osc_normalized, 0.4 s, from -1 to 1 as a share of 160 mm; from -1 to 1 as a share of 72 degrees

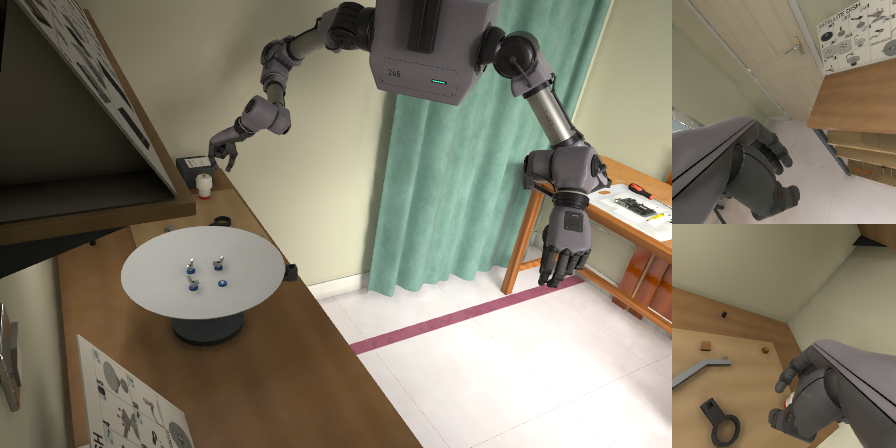R 234 -513 210, -4 -7 -100, 16 -99 6, 9, tips 15 29 124, 22 64 125, 5 43 74, -11 40 66, -27 37 59. L 461 420 307, 0 0 -100, -98 -20 0, 23, tips 15 -28 124, 22 -66 125, 5 -65 125, -11 -40 66, -27 -38 60. Base. Camera 1393 340 857, -80 -32 -50, -42 90 9

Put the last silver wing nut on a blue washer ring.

[-0.063, -0.574, -0.372, -0.008, 0.004, -0.118, 0.80, 0.000, 0.000, 0.000, 0.000, 0.000, 0.000, 0.000, 0.000, 0.000, 0.000, 0.000, 0.000, 0.000, 0.000, 0.000, 0.000, 0.000, 0.000, 0.000, 0.000, 0.000, 0.52, 0.000, 0.000, 0.000, 0.000, 0.000, 0.000, 0.000, 0.000, 0.000, 0.000, 0.000, 0.000, 0.000, 0.000, 0.000, 0.000, 0.000, 0.000]
